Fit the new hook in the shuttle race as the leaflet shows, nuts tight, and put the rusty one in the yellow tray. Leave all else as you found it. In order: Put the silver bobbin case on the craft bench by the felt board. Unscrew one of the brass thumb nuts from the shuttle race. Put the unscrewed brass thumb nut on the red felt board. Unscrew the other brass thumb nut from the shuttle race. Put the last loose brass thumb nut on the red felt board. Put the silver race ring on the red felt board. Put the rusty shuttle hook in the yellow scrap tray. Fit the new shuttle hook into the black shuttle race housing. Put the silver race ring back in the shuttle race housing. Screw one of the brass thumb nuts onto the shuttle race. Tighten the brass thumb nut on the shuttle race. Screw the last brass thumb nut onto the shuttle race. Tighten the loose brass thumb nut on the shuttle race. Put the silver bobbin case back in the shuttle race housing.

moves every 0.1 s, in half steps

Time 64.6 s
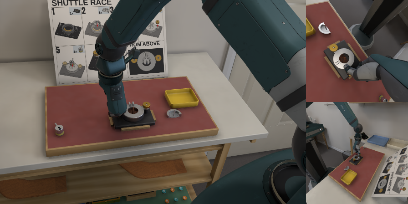C538 R479649435473580554536560429000t557550612i522552621m506540564e519525381

Rt501492500i501499500
Rt502491500i499494500
R502500501
Rt498504502i498497500
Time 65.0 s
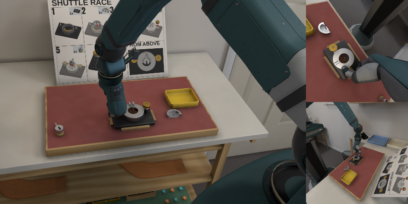C538 R479650434473580553537560429000t559542612i522548621m506540564e518525381

Ri498497500
Rt497506502i498496499
Ri498497499
Rt497505498
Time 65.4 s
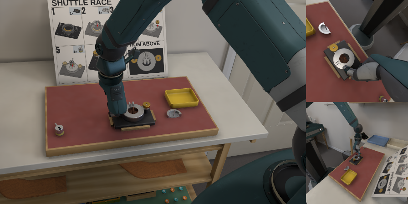C538 R479650435473580554536560429000t557547615i519545621m506540564e519525381

Rt499503498i500501500
Rt500500499i501502501
Rt500498499
Rt501497499i502503500
Ri503504500
Rt500501498i503504500
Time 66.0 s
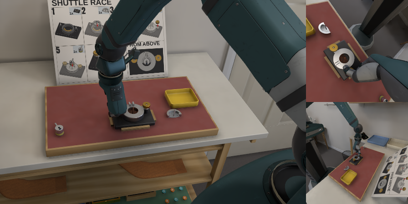C538 R479650435473580553536560429000t558546612i521547621m506540564e518525381

Rt500504499i503504501
Rt499509497i501504502
Rt497513496i498503503
Rt496514494i498500502
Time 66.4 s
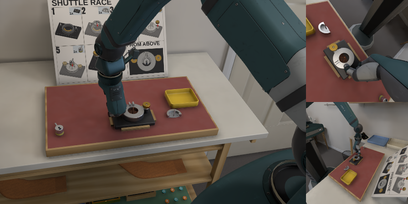C538 R479650435473580554536560429000t558552610i522549622m506540564e518525381

Rt496511495i497498501
Rt500500501i498496500
R498500499500502500500t504491505i498495498
R494498498500504500500t506489506i500498498
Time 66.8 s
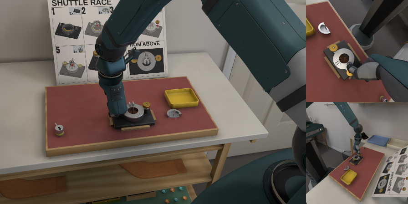C538 R479650435473580554536560429000t556558608i519546622m506540564e518525381

R492496500500512500500t506491504i501501499
R493498504500526500500t507495500i502503500
R493500508500542500500t501495500
R494500513500560500500t502493500
